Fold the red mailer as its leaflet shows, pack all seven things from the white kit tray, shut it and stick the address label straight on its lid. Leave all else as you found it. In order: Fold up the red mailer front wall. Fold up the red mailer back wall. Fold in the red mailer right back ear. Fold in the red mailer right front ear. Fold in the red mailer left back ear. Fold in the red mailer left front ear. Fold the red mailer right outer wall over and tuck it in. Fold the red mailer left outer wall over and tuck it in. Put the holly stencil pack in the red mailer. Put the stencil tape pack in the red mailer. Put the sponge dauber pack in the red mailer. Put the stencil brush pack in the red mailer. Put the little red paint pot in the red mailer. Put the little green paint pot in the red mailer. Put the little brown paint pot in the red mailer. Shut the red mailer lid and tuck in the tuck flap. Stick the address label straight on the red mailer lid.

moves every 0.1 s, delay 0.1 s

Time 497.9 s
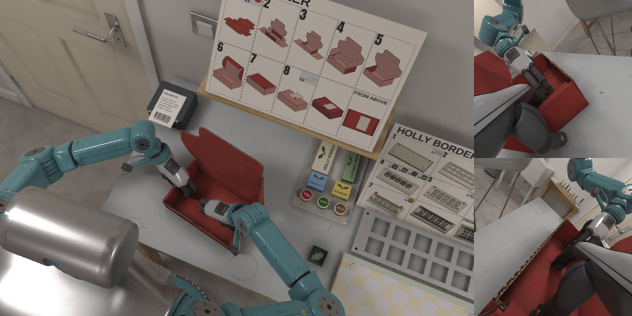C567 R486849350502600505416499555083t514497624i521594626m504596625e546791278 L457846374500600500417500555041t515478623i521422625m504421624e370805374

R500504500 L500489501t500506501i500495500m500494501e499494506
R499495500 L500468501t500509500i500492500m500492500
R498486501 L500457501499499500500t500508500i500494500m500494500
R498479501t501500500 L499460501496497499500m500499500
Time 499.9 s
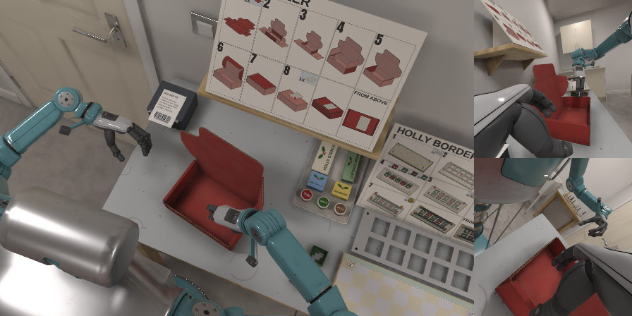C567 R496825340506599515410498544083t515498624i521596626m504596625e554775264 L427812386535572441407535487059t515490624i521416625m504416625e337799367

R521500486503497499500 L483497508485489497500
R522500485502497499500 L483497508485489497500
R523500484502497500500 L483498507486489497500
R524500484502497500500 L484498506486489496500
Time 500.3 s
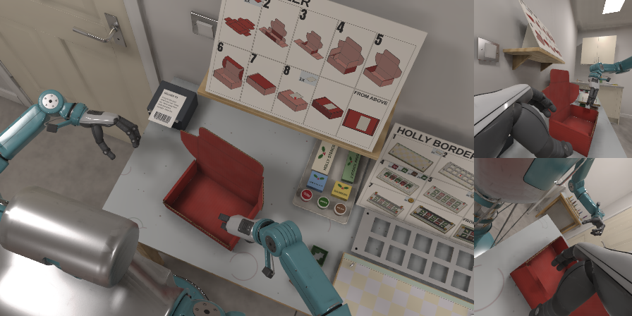C567 R504825334506598519408498540083t515498624i521596626m504596625e555768254 L421810389549556434413534464059t515490624i521416625m504416625e330799360

R520501487502498499500 L485498505485489496500
L485499506485489497500
L485499506485489497500
R500500500 L486499505485489496500e488497485
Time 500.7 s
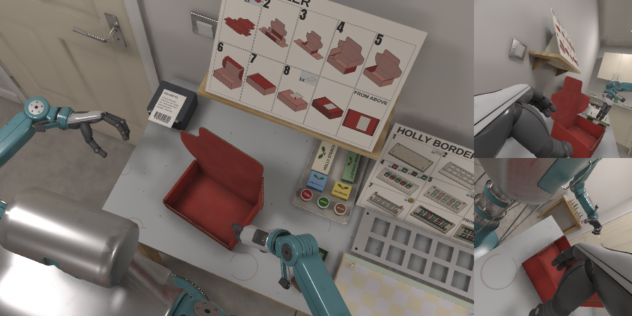C567 R512824329506597523407497537083t515498624i521596626m504596625e554762246 L415808392563539433423529444059t515490624i521416625m504416625e324799354

L487500504485489496500
L487501504486489497500
L488501505485489497500
L489501505485489496500e496507480
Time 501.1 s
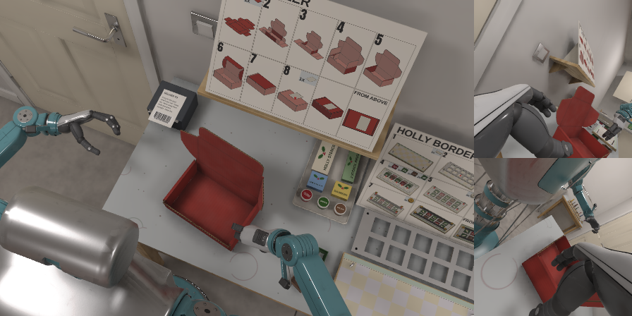C567 R512824329506597522407497537083t515498624i521596626m504596625e554762246 L409807394575521438434518427059t515490624i521416625m504416625e319798346

L489501503485489496500
L489501502485489496500e498508477
L492501502489492497500
L497501501495496499500
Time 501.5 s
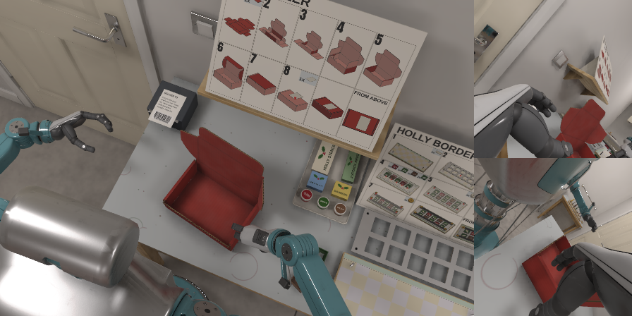C567 R512824329506597522407497537083t515498624i521596626m504596625e554762247 L405807396585504448448504415059t515490624i521416625m504416625e317800338

hold
hold
hold
hold
hold
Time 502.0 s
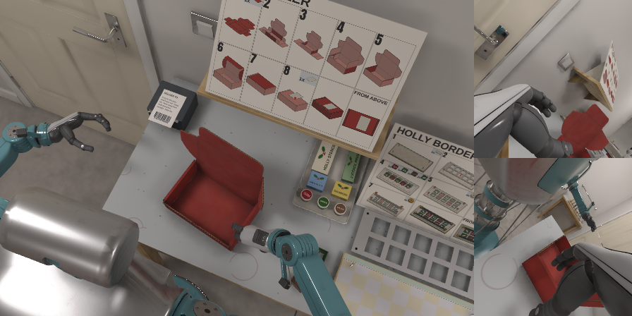C567 R512824329506597522407497537083t515498624i521596626m504596625e554762247 L404807396587501451451500413059t515490624i521416625m504416625e317801336

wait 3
B502497500
B509486500
B517473500
R504502501 L504499500 B523463500
B525459500
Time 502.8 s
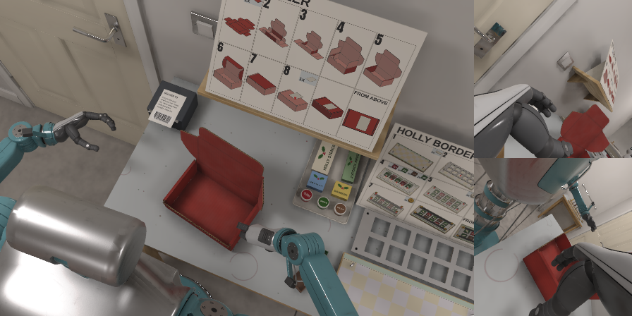C567 R518824330507597522407498537083t515498624i521596626m504596625e561762247 L410807397587501451451501413059t515490624i521416625m504416625e324801336

B523463500
B517473500
B508488500
hold
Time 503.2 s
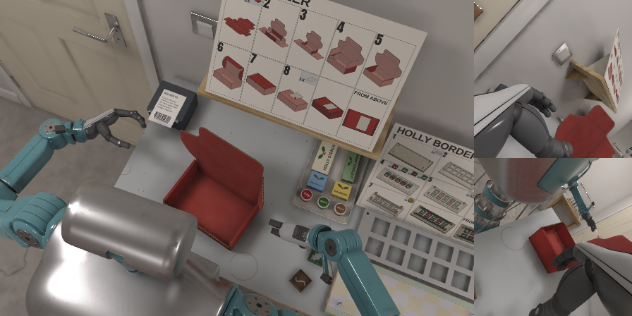C567 R538825332506597522407497537083t515498624i521596626m504596625e579762249 L430807399587501451451500413059t515490624i521416625m504416625e342801338

hold
hold
hold
hold
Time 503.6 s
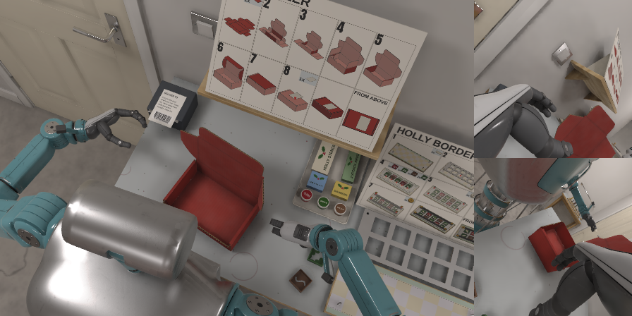C567 R537824332507597522407498537083t515498624i521596626m504596625e580762250 L429807399587501451451500413059t515490624i521416625m504416625e343801338

hold
R507503517t500501500i500499500m500498500
R515506535t500505500i500496500m500495500
R518507544m500495500
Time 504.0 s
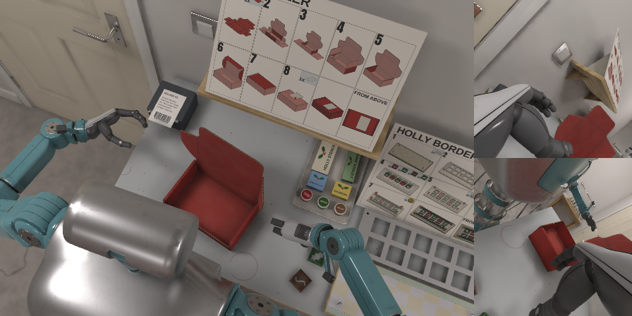C567 R539825335507597522407498537083t515498624i521596626m504596625e580764251 L429807399587501451451501413059t515490624i521416625m504416625e343801339

R517507543t500504500i500496500m500495500
R517507541t500504500i500496500m500496500
R518508541t500504500i500498500m500499500
R519508541t500514500i500492500m500495500
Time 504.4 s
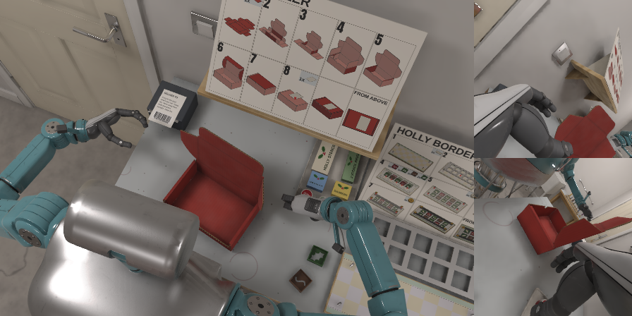C567 R546828353506597522407497537072t516503625i521591626m504590625e580774267 L430807399587501451451500413059t515490624i521416625m504416625e343801339

R519508541t500502500i500499500m500499500
R520507542t500497500e492507541
R521507543
R520508542
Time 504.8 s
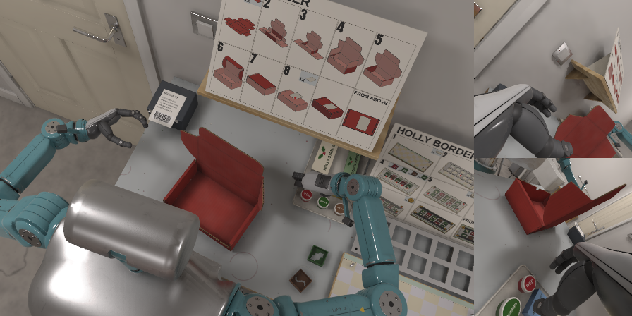C567 R554832370506597522407497537064t515509625i521587626m505587625e577780284 L430807399587501451451500413059t515490624i521416625m504416625e343801339

R518511539
R516519535
R514524530
R508518518
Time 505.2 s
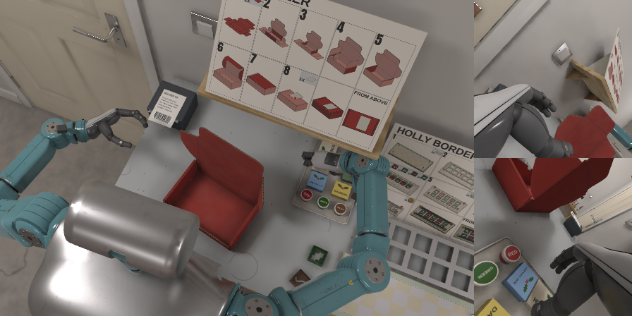C567 R562837387505597522407497537068t515505625i521588626m504588625e569782302 L430807399587501451451500413059t515490624i521416625m504416625e343801339

R503507506
hold
hold
hold
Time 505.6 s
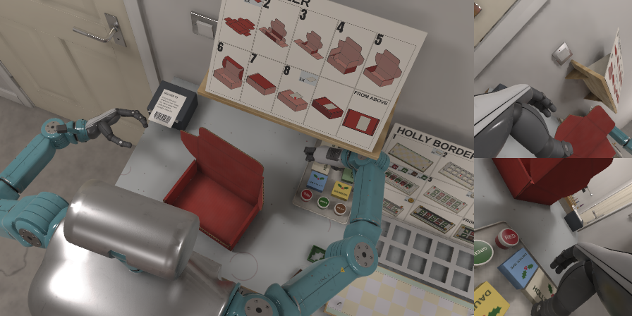C567 R564841391506597522407497537068t515505625i521588626m504588625e565783309 L430807399587501451451500413059t515490624i521416625m504416625e343801339

R502507501
R504512501
R503513501
R502510501
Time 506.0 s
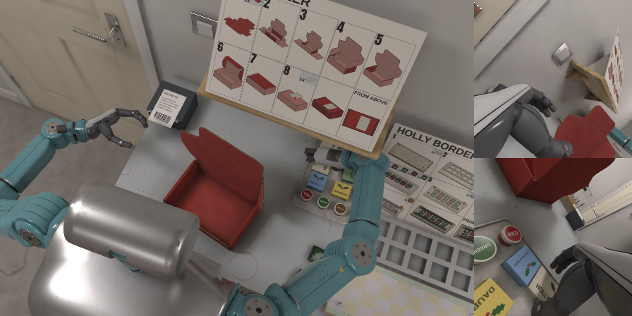C567 R565844392506597522407497537068t515505625i521588626m504588625e564784310 L430807399587501451451500413059t515490624i521416625m504416625e343801339

R500507501
R500504501
hold
hold
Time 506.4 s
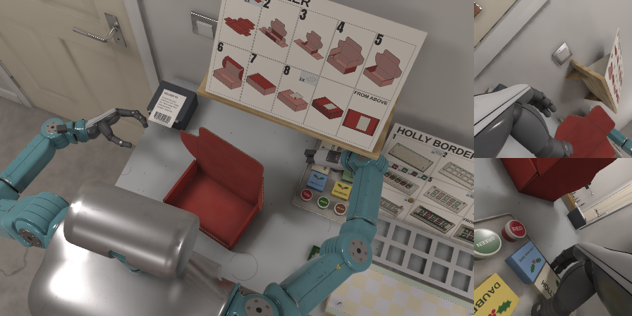C567 R565847392506597522407497537068t515505625i521589626m504588625e562784311 L430807399587501451451500413059t515490624i521416625m504416625e343801339

hold
Rt500504500i500496500m500495500
hold
Ri500495500m500495500
Rt500504500i500495500m500495500
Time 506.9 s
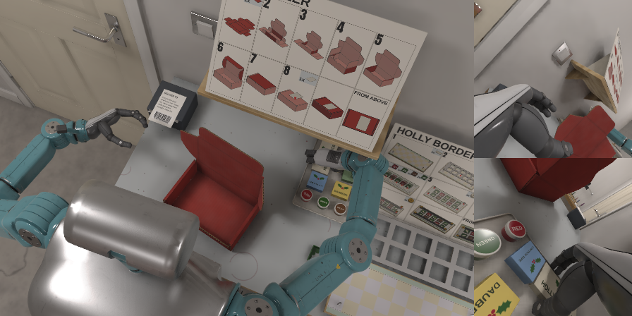C567 R565847392506597522407497537062t515508625i521586625m505584625e562784311 L429807399587501451451500413059t515490624i521416625m504416625e343801339

Ri500495500m500495500
Rt500504500i500495500m500495500
R500500500t500504500i500495500m500495500
Rt500504500i500495500m500495500
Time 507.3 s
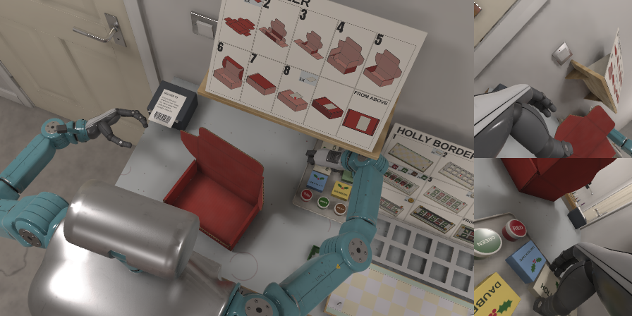C567 R565847392506597522407497537052t516512625i521580625m505578625e562785311 L430807399587501451451500413059t515490624i521416625m504416625e343801339

Rt500499500i500495500m499500500
Ri500495500
Rt500504500i500498500m500498500
Rt500515498i500494499m500495499
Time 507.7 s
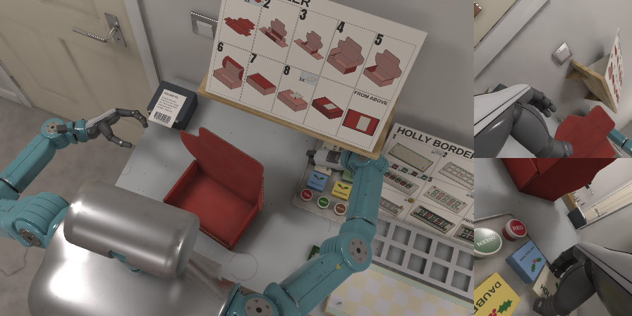C567 R565847392506597522407498537051t515511625i521575626m504578625e562785311 L430807399587501451451500413059t515490624i521416625m504416625e343801339

Rt501524496i500488497m500492498
Rt501525495i500486497m500492498
Rt502525495i500484497m500490498
hold
R500497500
R500493500
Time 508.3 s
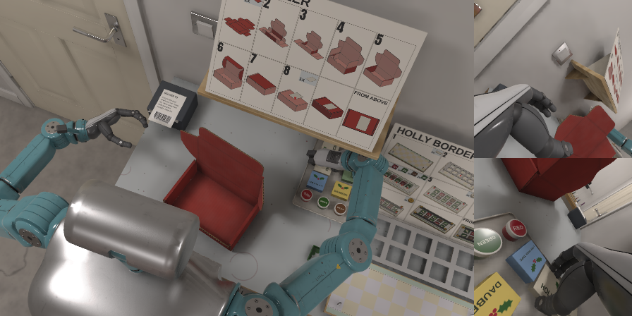C567 R565847392506597522407498537046t516515624i521575625m504576625e562785311 L430807399587501451451500413059t515490624i521416625m504416625e343801339

R500487499
R500484498
R497481496
R496480494
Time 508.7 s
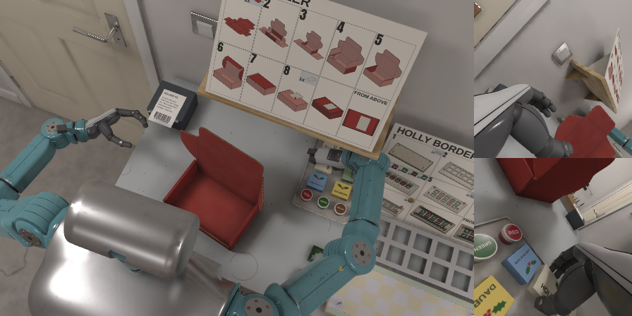C567 R565843392507597522407498537046t516515624i521575625m504576625e564783309 L430807399587501451451500413059t515490624i521416625m504416625e343801339

R494481490e513493484
R493485488
R494492491
hold
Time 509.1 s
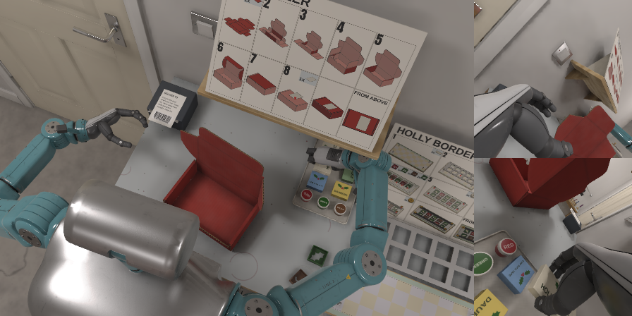C567 R563835388507597522407498538046t516515624i521575625m504576625e570781303 L430807399587501451451500413059t515490624i521416625m504416625e343801338

R500500500
hold
R500499500
B496500500
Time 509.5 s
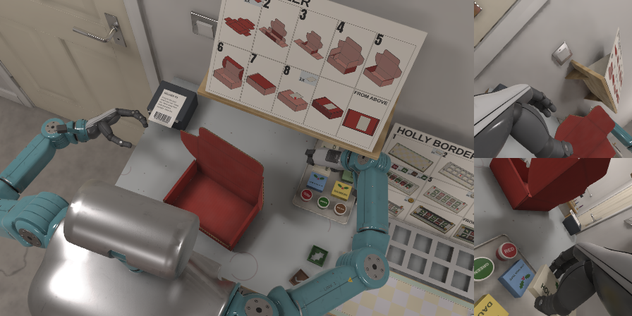C567 R562834387506597522407498537046t516515624i521575625m504576625e570781302 L430807399587501451451500413059t515490624i521416625m504416625e343801339

B485500500
B474500500
R499498497500500500500 B473500500
B483500500
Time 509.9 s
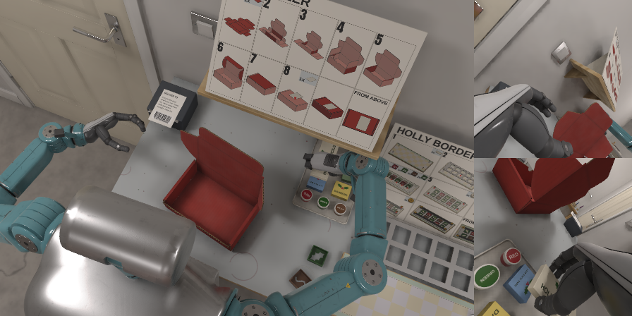C567 R560834382506597522407497537046t516515624i521575625m504576625e568781296 L427807394587501451451500413059t515490624i521416625m504416625e340801333

hold
hold
hold
hold
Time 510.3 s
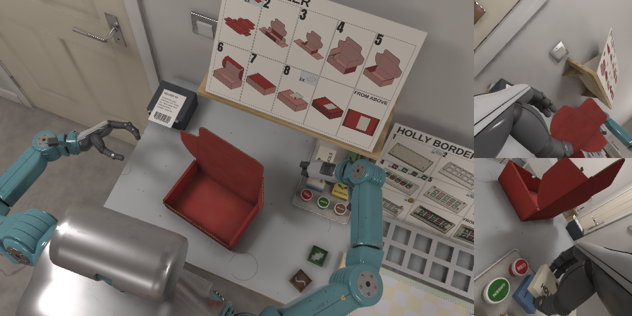C567 R558834378506597522407497537046t516515624i521575625m504576625e566781293 L425807390587501451451500413059t515490624i521416625m504416625e338801329

hold
hold
hold
hold
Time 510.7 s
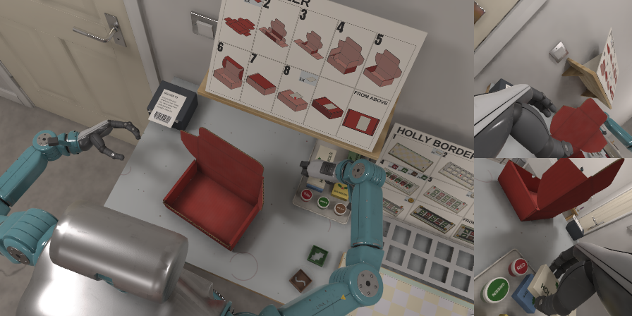C567 R558834378506597522407497537046t516515624i521575625m504576625e566781293 L425807390587501451451500413059t515490624i521416625m504416625e338801329

R491497483500499500500
R483495466500498500500
R479494457500497500500
R478494458500497500500
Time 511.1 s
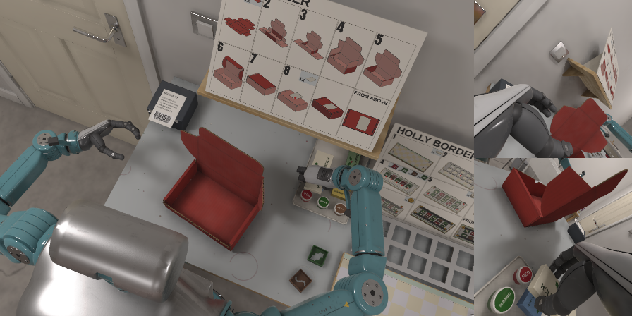C567 R554833371506597522407498536046t516515624i521575625m504576625e569781285 L425807390587501451451500413059t515490624i521416625m504416625e338801329

R477494459500497501500
R478494459500497501500
R478495459500497501500e508487465
R477496459499496501500
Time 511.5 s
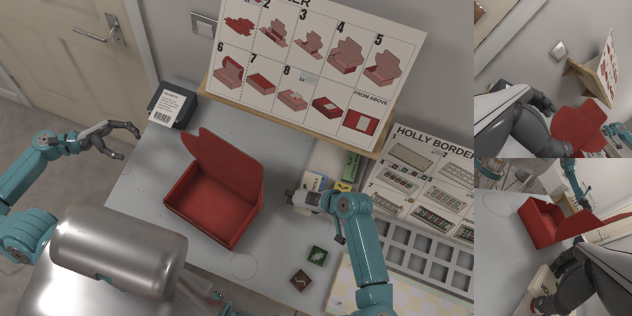C567 R545831354506597523405498532045t516515624i521575625m504576625e574779268 L425807390587501451451500413059t515490624i521416625m504416625e338801329

R475497458499494501500
R473497457500492500500
R470497457500491500500
R468497459499491501500
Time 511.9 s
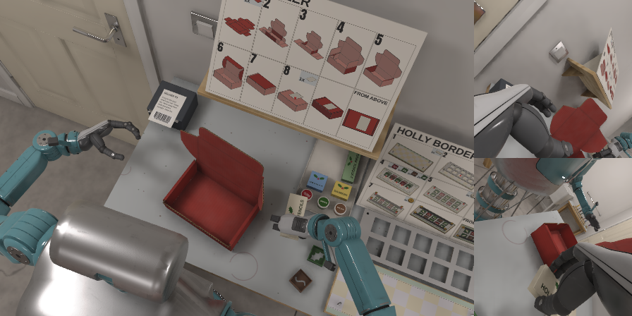C567 R535829336504597523403498525045t516515624i521575625m504576625e576773254 L425807390587501451451500413059t515490624i521416625m504416625e338801329

R469498468499491501500m501490497
R469499480500492501500
R465500493
R460500504499500500500
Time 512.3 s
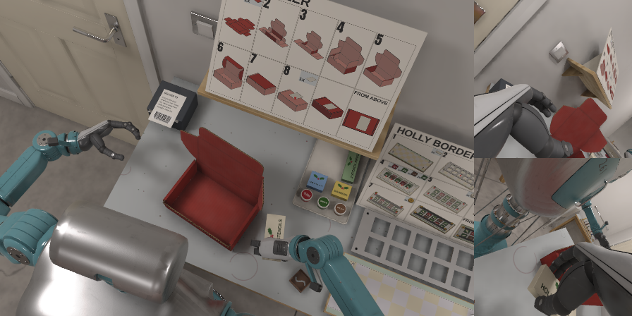C567 R521828322501597523401498513045t516515624i521575625m504575625e575771248 L425807390587501451451500413059t515490624i521416625m504416625e338801329

R456500514499502500500
R454499520500503500500e492529543
R456499523500508500500
R460499526500513500500
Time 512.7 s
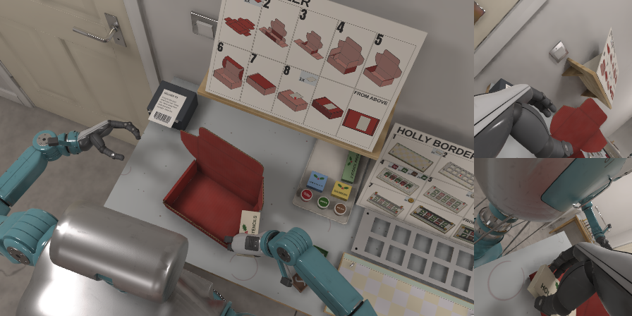C567 R503828327501597522401498514045t516515624i521575625m504575625e573781261 L425807390587501451451500413059t515490624i521416625m504416625e338801329

R463500530500515501500
R466500533501516501500
R466500534501516500500
R465500534500515500500
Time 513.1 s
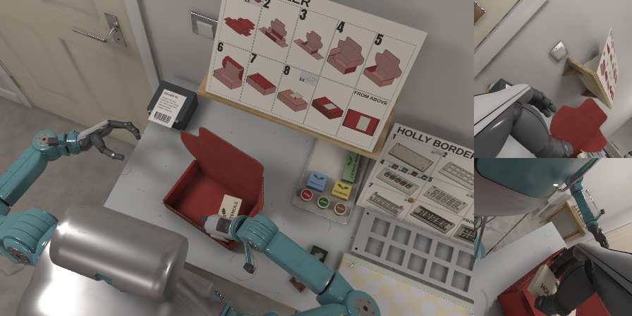C567 R488828339505597522406498534045t516515624i521575625m504575625e564793280 L425807390587501451451500413059t515490624i521416625m504416625e338801329

R462501535500514500500
R462504534501512500500
R473513526501509500500
R488525516500506500500
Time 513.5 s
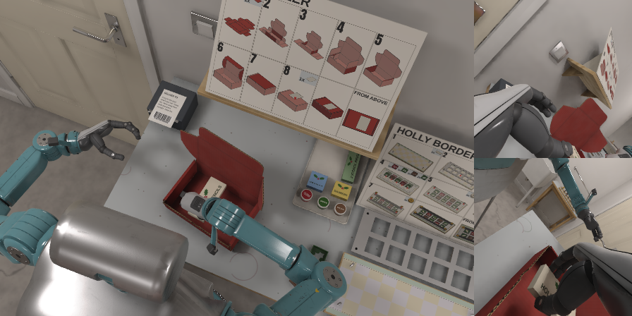C567 R472829354510597520415498552045t516515624i521575625m504575625e548802297 L425807390587501451451500413059t515490624i521416625m504416625e338801329

R499537507
R502542503501501500500
R502529501
hold
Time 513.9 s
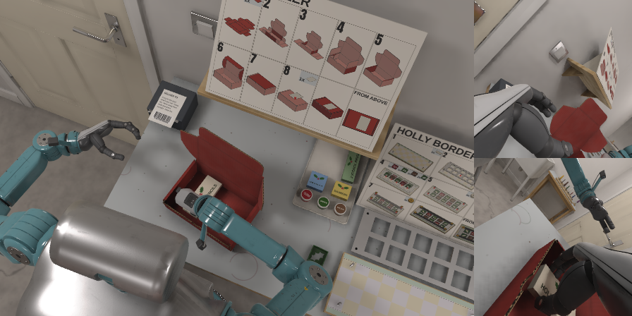C567 R469842358511597520418498557045t516515624i521575625m504575625e543807296 L425807390587501451451500413059t515490624i521416625m504416625e338801329

R500501500
hold
hold
R500503499
R500506499
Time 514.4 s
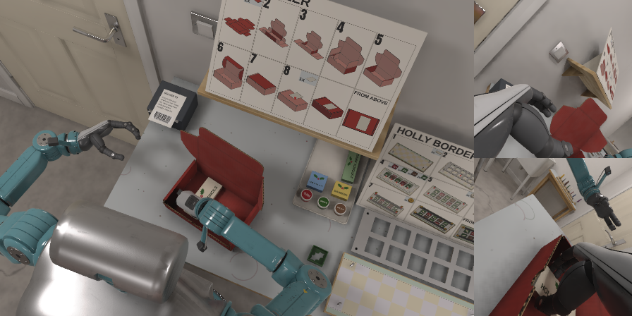C567 R469845358511597520418497557045t516515624i521575625m504575625e542808294 L425807390587501451451500413059t515490624i521416625m504416625e338801329

R501507499
R501506500
R500503500
hold
